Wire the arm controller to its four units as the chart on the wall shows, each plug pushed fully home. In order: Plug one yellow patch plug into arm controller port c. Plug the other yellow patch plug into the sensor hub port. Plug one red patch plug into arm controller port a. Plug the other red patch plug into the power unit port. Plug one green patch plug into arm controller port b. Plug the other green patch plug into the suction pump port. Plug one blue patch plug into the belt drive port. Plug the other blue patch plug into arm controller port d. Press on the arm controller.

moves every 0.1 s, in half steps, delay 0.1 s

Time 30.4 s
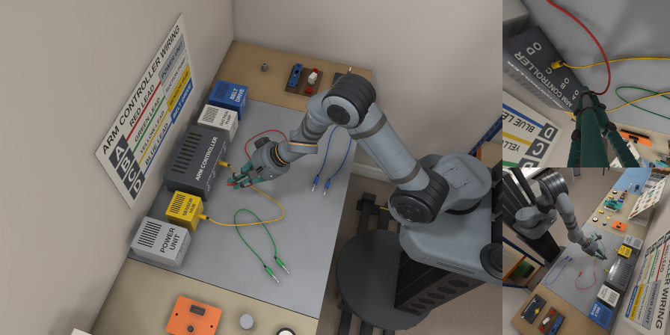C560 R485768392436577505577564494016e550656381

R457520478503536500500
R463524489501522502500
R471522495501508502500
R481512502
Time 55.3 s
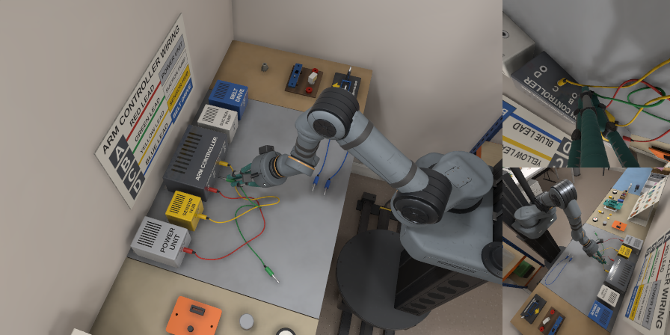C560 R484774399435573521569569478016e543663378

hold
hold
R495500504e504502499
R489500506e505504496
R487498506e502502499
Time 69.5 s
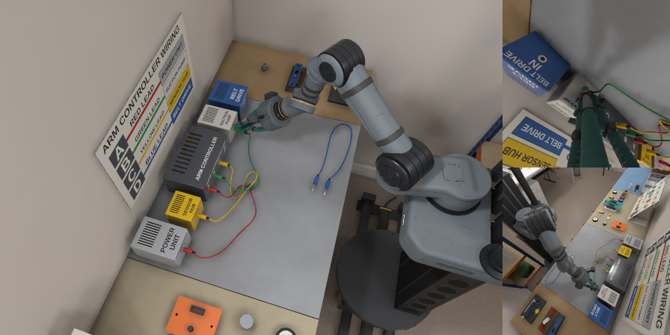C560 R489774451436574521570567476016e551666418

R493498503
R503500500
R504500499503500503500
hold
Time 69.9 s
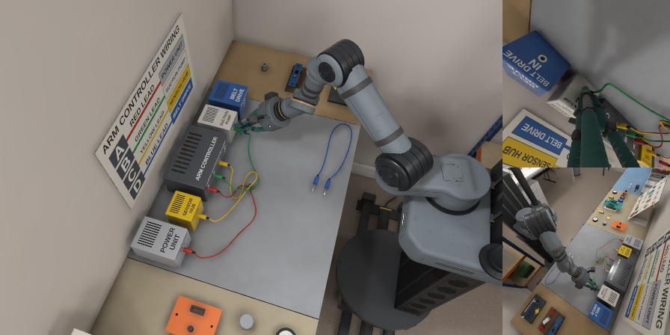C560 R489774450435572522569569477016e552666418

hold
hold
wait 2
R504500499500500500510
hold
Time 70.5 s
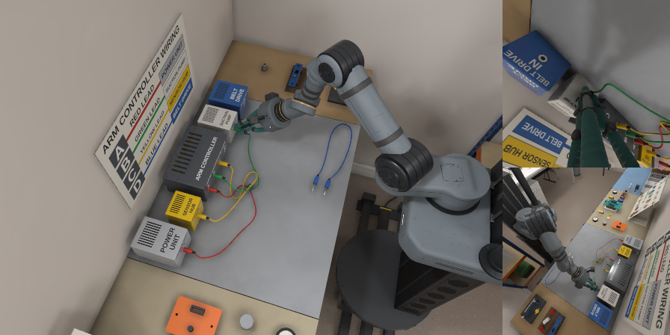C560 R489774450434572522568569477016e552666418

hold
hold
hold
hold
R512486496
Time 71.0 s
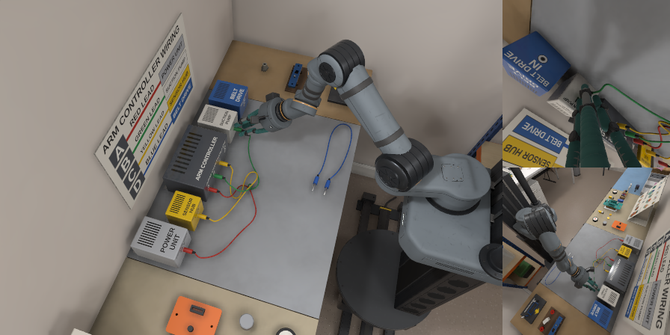C560 R490774450434572522568569477026e552666418

R528470490500498500500
R546464481500486500500
R558468474500474500500
R566478467498462501500
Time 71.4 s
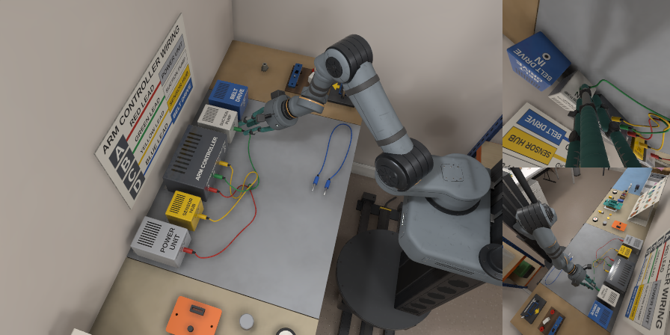C560 R495769448433572520569569481026e557660418

R571486461498454501500
R573494457498452501500
R575498455497450500500
R575502455496450501500
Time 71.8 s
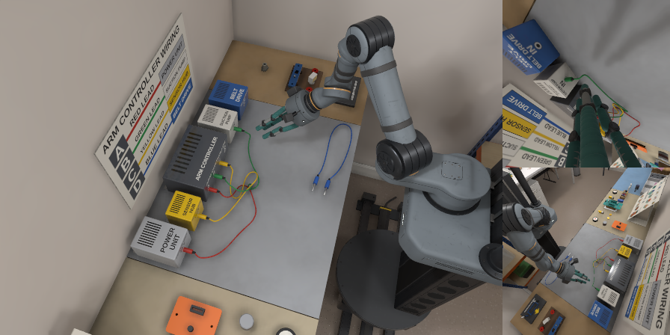C560 R511765441430572499572570503026e569655428

R576504457497452503500
R576504457498452501500
R575504455498450501500
R576506457497450500500
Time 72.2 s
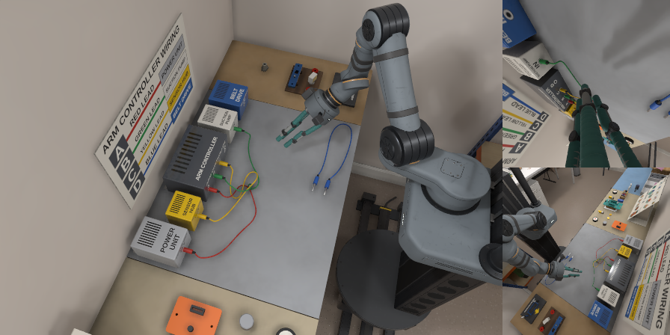C560 R527766432435571474566570527026e580655439

R577506459497450500500
R579506457497452500500e523510522
R577508456499452498500
R576512454500450500500
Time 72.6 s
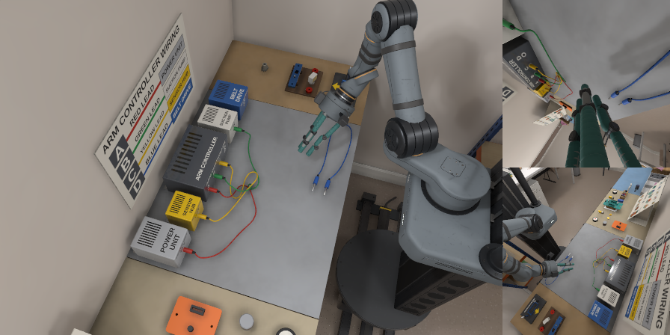C560 R544767423447570452551571548026e587657446

R575516455497452500500
R564522459499458498500
R551526461499466498500
R531530465499478498500
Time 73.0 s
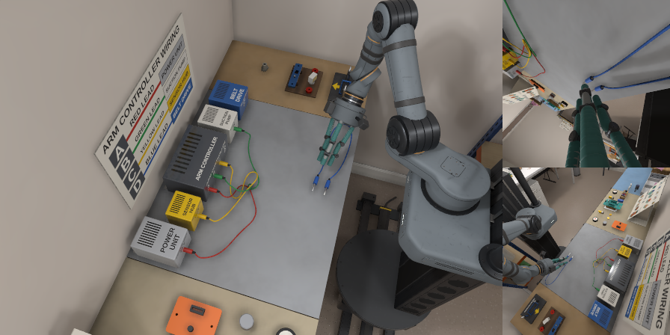C560 R560770414466570437532571562026e588660451

R515528477
R506516488502496499500
R502506496
hold
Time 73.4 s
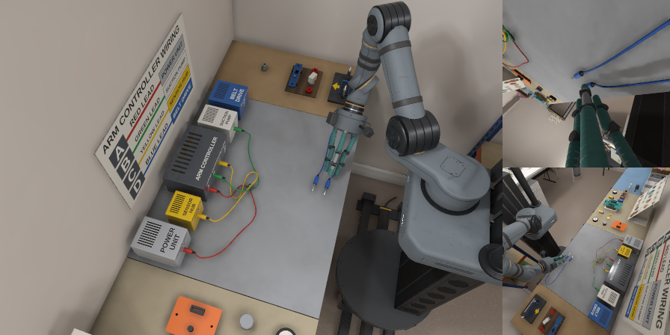C560 R564775409472570434526572565026e586665453

hold
hold
hold
hold
R498514491500498500500
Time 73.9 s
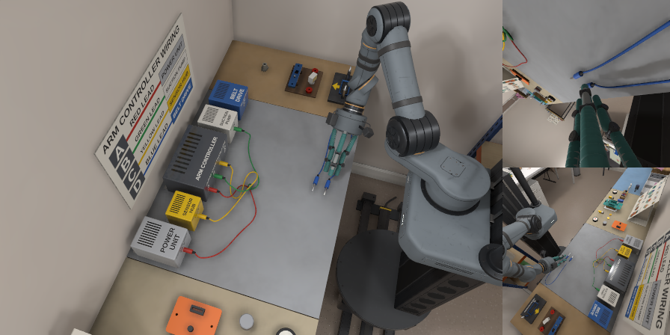C560 R564776409473570434526571565026e586665453

R496526485
R495528484
R494524487
R498518491
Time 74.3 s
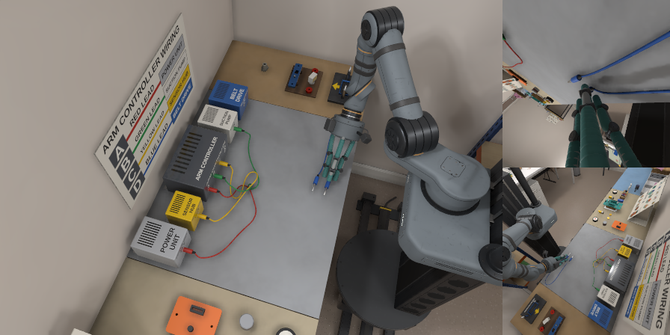C560 R563781406474570434525571565026e584669454

R499512496500500500482
R499506498
hold
R500502500
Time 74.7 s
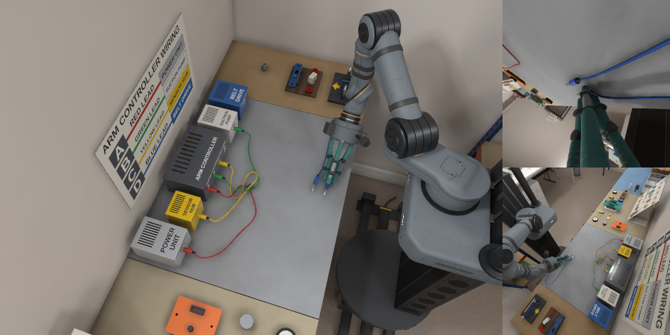C560 R563783405474570433525571565018e583672455

R500502500
hold
hold
hold
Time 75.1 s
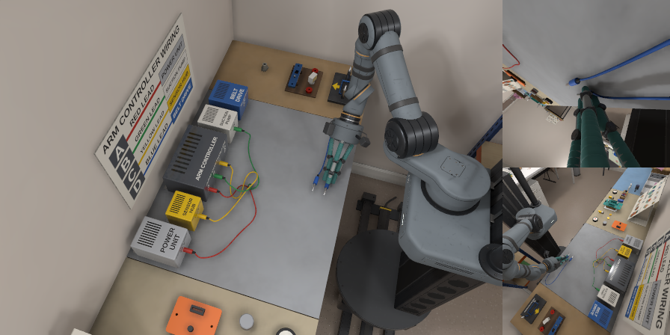C560 R563783405474570434525572565016e583673455

hold
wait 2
R500482500
R498462504500502500500
R488450517500512500500
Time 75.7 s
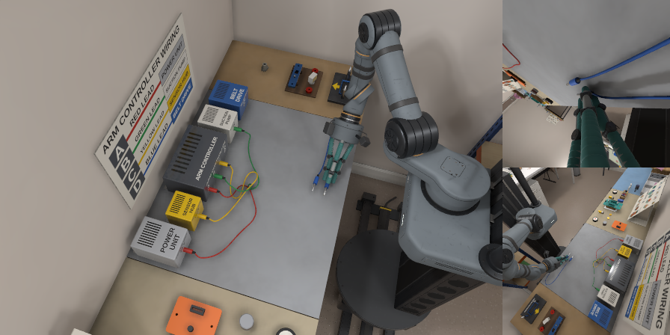C560 R563782405474570434525571565016e583671455

R475448533500524500500
R463460550498532501500
R455472562498540501500
R450482569498544501500
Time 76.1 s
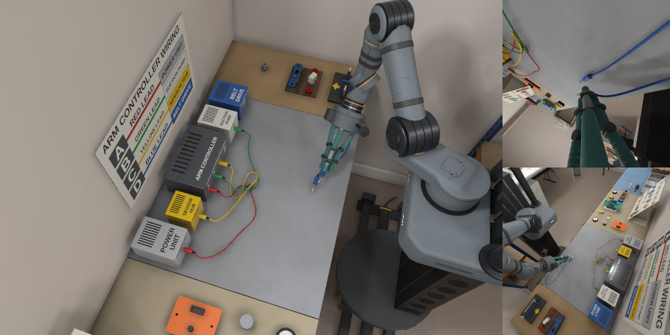C560 R558771412464571439536571561016e587660450

R448488570498544501500
R450492571498544501500
R451496573501544502500
R451496573501544502500e500502487
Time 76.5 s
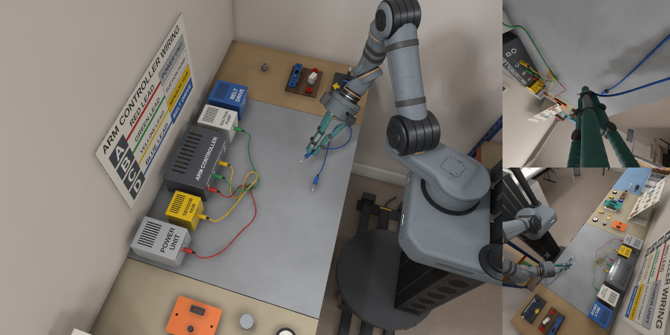C560 R547768426447570453554571546016e590658450

R451496573501544502500
R450498571501544502500
R451498573500544500500
R454498573500544500500
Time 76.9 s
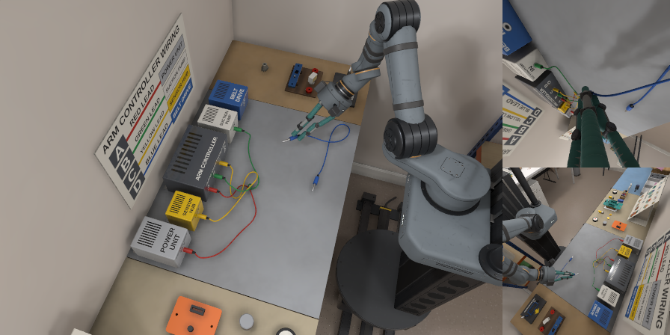C560 R536767442434570473565571527016e588659447

R452498572503544500500
R451500573503544500500
R450502571500544500500
R448508570500544500500
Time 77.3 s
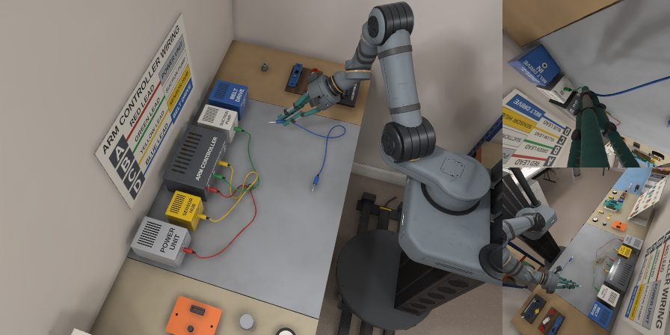C560 R525767457429570495570571505016e583659444

R449514564503544500500
R451522555503538500500
R455526546502528499500
R464526532502516499500
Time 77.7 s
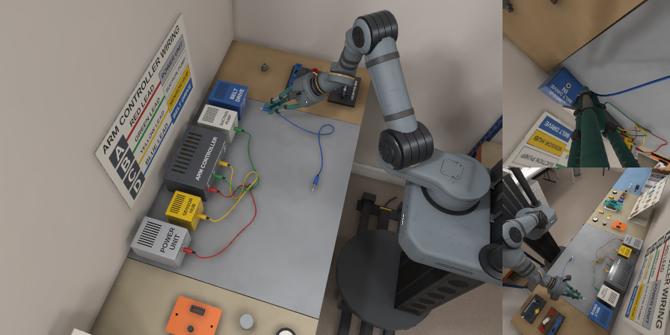C560 R514770470431570517568571483016e573663440

R475524517
R488514507
R496504501500502500500
hold
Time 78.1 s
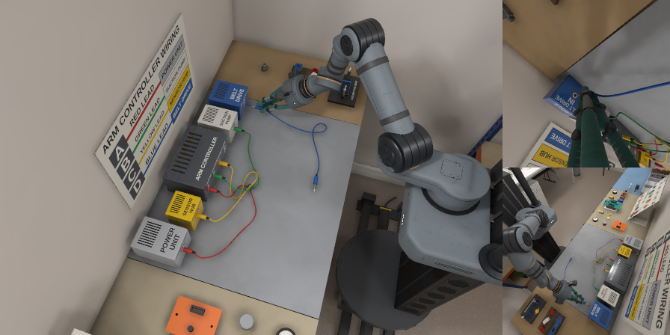C560 R508774475432570522567571479016e568668440

hold
R500502500
hold
hold
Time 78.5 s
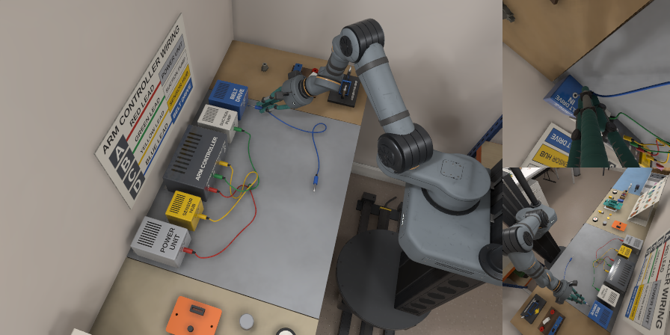C560 R508774475433570522567571478016e568668439

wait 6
R494500502
R490500503
R487500503
R485500504
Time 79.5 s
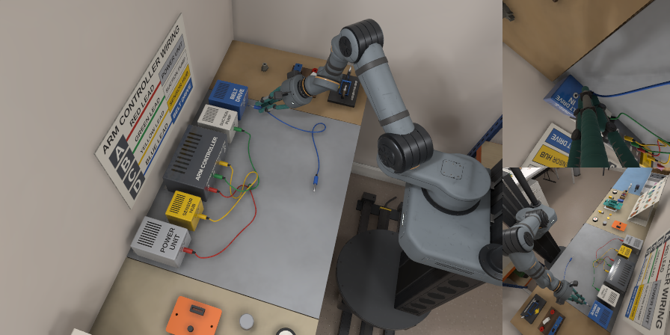C560 R507774475433570522567571478016e567668439

R482500507
R479500506
R478500508
R478498508
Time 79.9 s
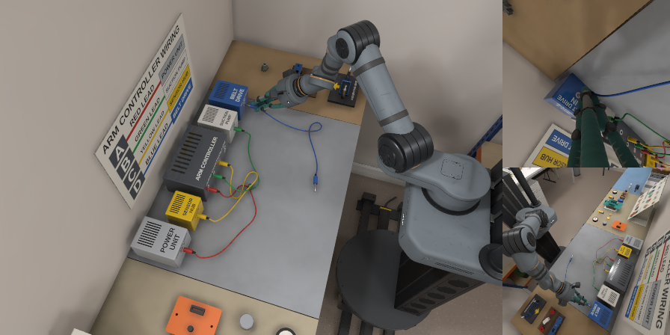C560 R503774476433570522567571478016e565669439

R472494510
R470498511
R468496511
R462496513
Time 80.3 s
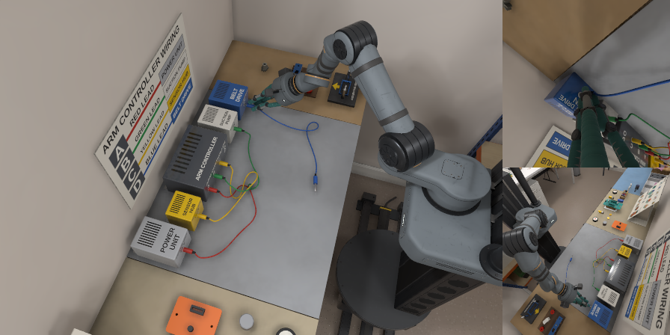C560 R500774477434572521568569477016e563669439

R468498511
R482498507
R493498503
R502500499
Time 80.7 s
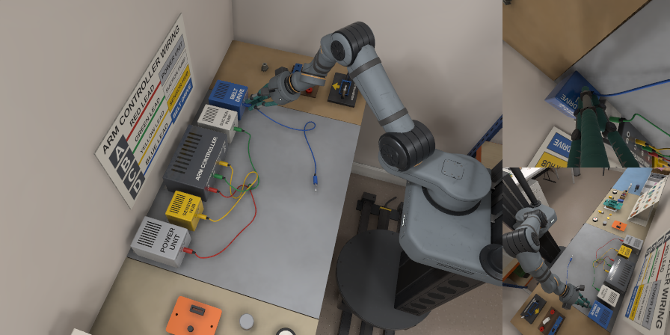C560 R498774478434572522568569477016e562670439

R504500499
hold
hold
hold
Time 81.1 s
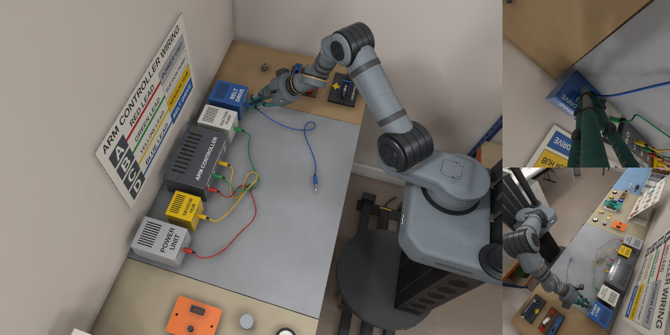C560 R498774478432570522567571478016e562670439

hold
R504500499500502500510
hold
hold
R500500500
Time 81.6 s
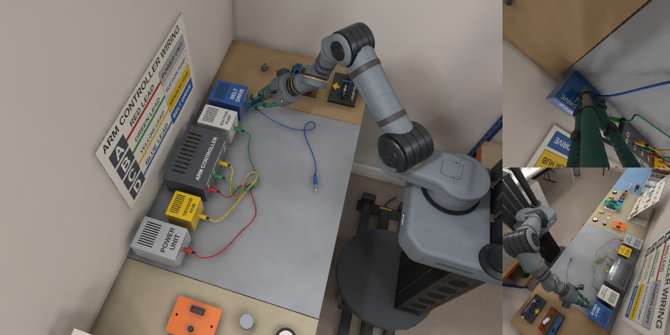C560 R498774478433570523567571478023e562670439

hold
hold
R513486494500498500500
R528472490500496500500
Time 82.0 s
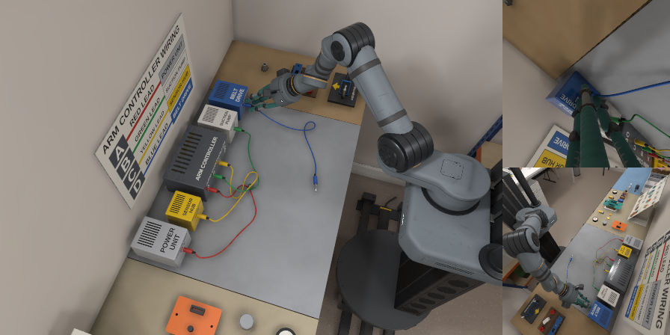C560 R498774478433570523567571478026e562670439

R541466477500484500500
R547468462499470498500
R548478454499460498500
R547488447497452500500
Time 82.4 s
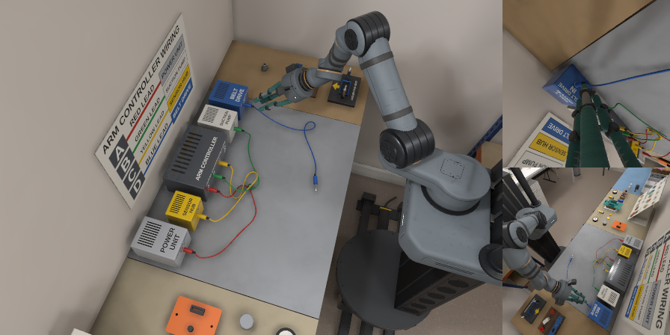C560 R508767472430571513570571489026e570662440

R546494440497448500500
R546496440499448498500e532500523
R545500438499448498500
R544504436499448498500
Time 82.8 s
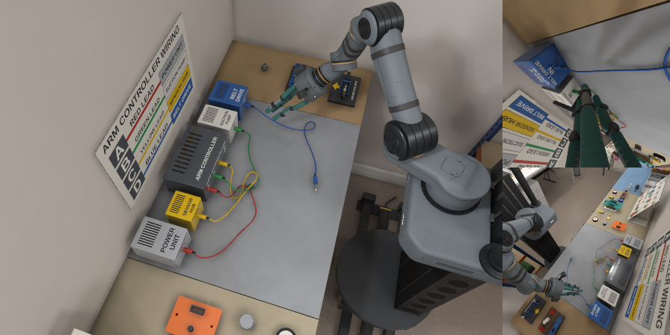C560 R518765460431571487570570515026e578660445

R545504438499448498500
R546504440499448498500
R546504440499448498500
R546504440499448498500
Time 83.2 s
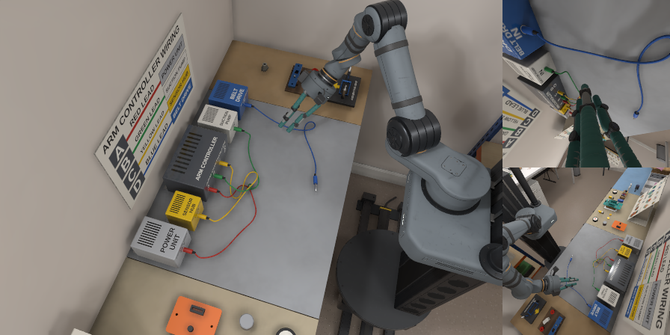C560 R528766447442572462560569540026e581661449

R546504440499448498500
R546506440500448500500
R545506441500450500500
R545508441500450497500
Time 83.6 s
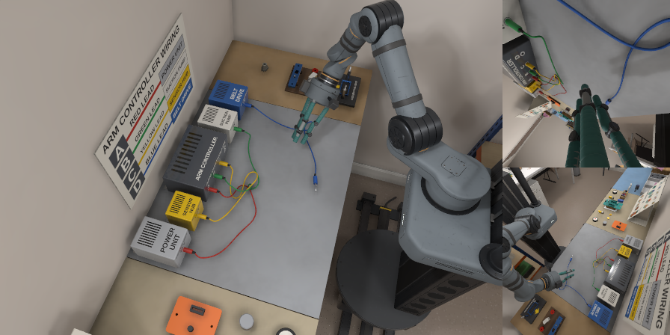C560 R539767434461572443540569560026e580662450

R545512441502448499500
R542514441500450500500
R536520446502456499500
R529524453502464499500
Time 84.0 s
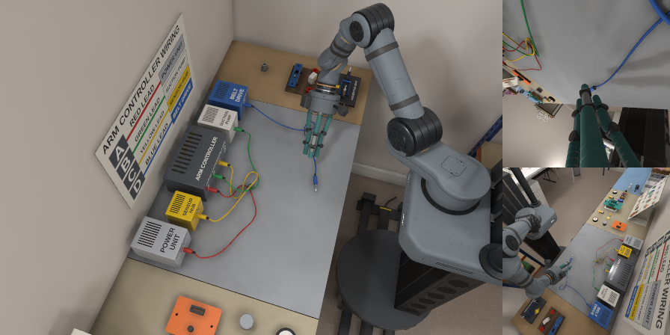C560 R548770421485573433515568571026e574663448

R520526461499478498500
R510524474499490498500
R504514489
R500504497
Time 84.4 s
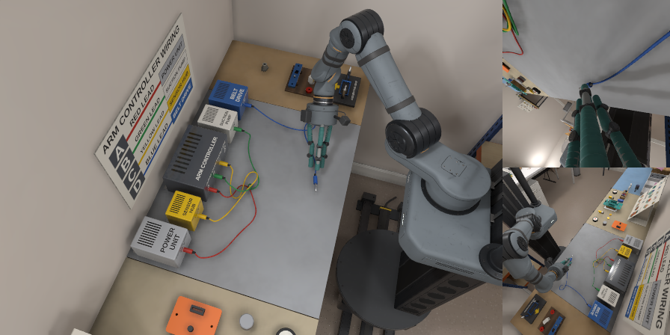C560 R552775414495573432505569573026e568667447

hold
R500500500
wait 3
R498514488497496500500
R498526478493492501500
R497528477
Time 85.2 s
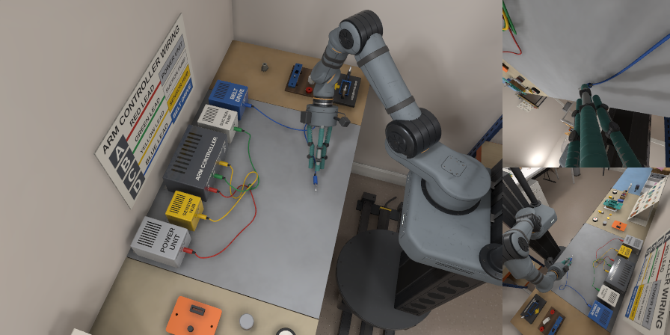C560 R552777413496572431504569572026e567668447

R499524483
R500518490
R500510497500500500482
R500506500
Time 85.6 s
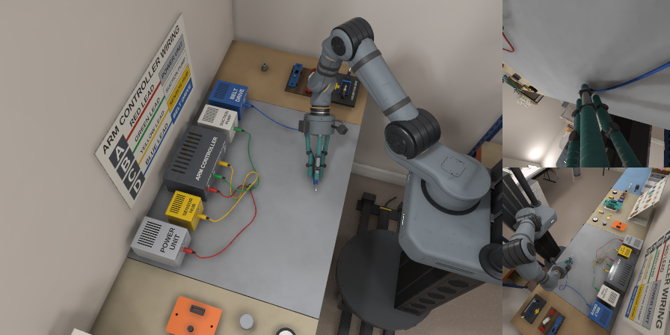C560 R552782409497571429502571571026e564674448

R500504500
hold
hold
hold
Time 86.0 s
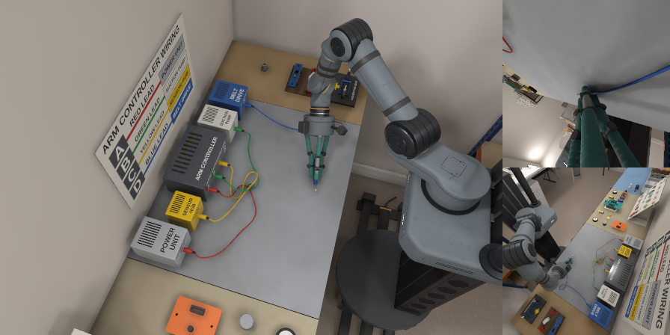C560 R552783409498571429502571570017e564674448

hold
hold
hold
hold
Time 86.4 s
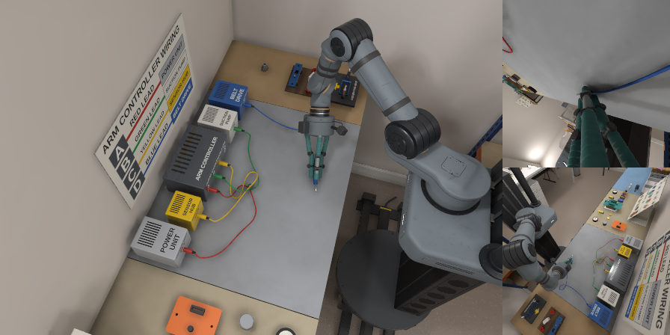C560 R552783409498571429502571571016e564674448

hold
R500482500
R497462500500504500500
R484452503500516500500
R468452505500532500500
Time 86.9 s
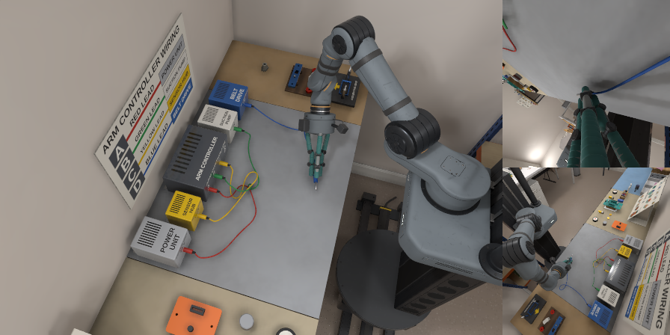C560 R551779409497571430503570571016e565670446

R456462510498542501500
R449474510498548501500
R445482511498550501500
R443486512498552501500
